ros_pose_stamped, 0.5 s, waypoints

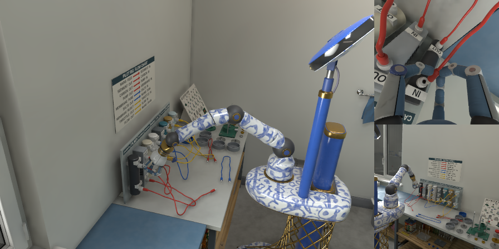R 728 225 215, 52 -1 -85, -9 99 -6, 8, tips 0 -14 132, 10 8 131, -2 10 130. Base. Camera 174 1535 1158, 23 -87 -43, -96 -27 2
pose: {position: {x: 0.7281, y: 0.2254, z: 0.2151}, orientation: {x: -0.051, y: 0.961, z: -0.019, w: 0.271}}
gripper: {position: 0.0084}
thumb: {thumb_x: 0.0000, thumb_y: -0.0141, thumb_z: 0.1320}
index: {index_x: 0.0097, index_y: 0.0078, index_z: 0.1309}
middle: {middle_x: -0.0016, middle_y: 0.0100, middle_z: 0.1304}
base: {forward: 0.0000, left: 0.0000, turn_left: 0.000}

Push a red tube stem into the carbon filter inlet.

pose: {position: {x: 0.7446, y: 0.2244, z: 0.2125}, orientation: {x: -0.021, y: 0.967, z: -0.008, w: 0.255}}
gripper: {position: 0.0000}
thumb: {thumb_x: 0.0000, thumb_y: 0.0045, thumb_z: 0.1193}
index: {index_x: -0.0103, index_y: -0.0060, index_z: 0.1125}
middle: {middle_x: 0.0113, middle_y: -0.0068, middle_z: 0.1129}
base: {forward: 0.0002, left: 0.0001, turn_left: 0.000}
